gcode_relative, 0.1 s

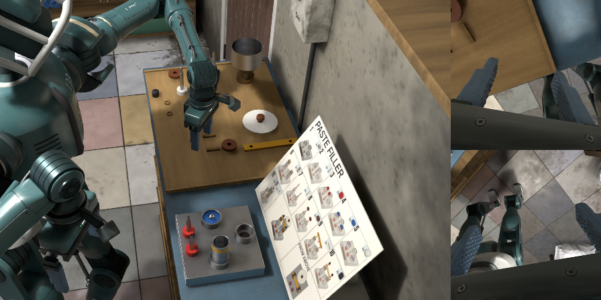R 310 -279 389, 0 0 -100, 0 -100 0, 110. L 338 291 166, -1 -1 -100, -12 -99 1, 64. Base. Camera 695 -754 1227, -19 68 -71, 95 30 3

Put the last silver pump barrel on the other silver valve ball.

T2 G91 G1 X-6.9 Y22.3 Z-2.0 A0.2 B0.1 C0.4 S63.6
